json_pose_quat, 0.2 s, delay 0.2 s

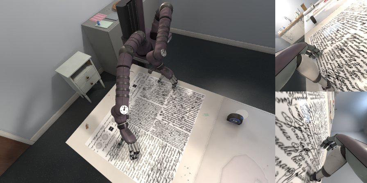R 421 -955 911, 5 -71 -70, 100 2 5, 100, tips 13 -11 140, 20 102 141, 4 104 141, -12 100 136, -28 103 120. L 409 -399 912, 2 -4 -100, -100 -2 -2, 107, tips 15 21 139, 21 -102 141, 4 -102 141, -12 -103 136, -28 -105 121. Camera 664 -994 1754, -40 42 -81, 83 54 -13
{"right": {"position": [0.421, -0.955, 0.911], "rotation": [0.290, 0.653, 0.652, -0.252], "gripper": 0.100, "thumb": [0.013, -0.011, 0.140], "index": [0.020, 0.102, 0.141], "middle": [0.004, 0.104, 0.141], "ring": [-0.012, 0.100, 0.136], "little": [-0.028, 0.103, 0.120]}, "left": {"position": [0.409, -0.399, 0.912], "rotation": [0.007, 0.714, -0.700, 0.018], "gripper": 0.107, "thumb": [0.015, 0.021, 0.139], "index": [0.021, -0.102, 0.141], "middle": [0.004, -0.102, 0.141], "ring": [-0.012, -0.103, 0.136], "little": [-0.028, -0.105, 0.121]}}

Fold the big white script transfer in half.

{"right": {"position": [0.421, -0.954, 0.910], "rotation": [0.290, 0.654, 0.652, -0.250], "gripper": 0.038, "thumb": [0.016, 0.031, 0.140], "index": [0.020, 0.080, 0.141], "middle": [0.004, 0.091, 0.141], "ring": [-0.012, 0.096, 0.136], "little": [-0.028, 0.099, 0.121]}, "left": {"position": [0.408, -0.399, 0.912], "rotation": [0.005, 0.713, -0.700, 0.018], "gripper": 0.038, "thumb": [0.017, -0.034, 0.141], "index": [0.020, -0.075, 0.140], "middle": [0.004, -0.088, 0.140], "ring": [-0.012, -0.096, 0.136], "little": [-0.028, -0.099, 0.121]}}
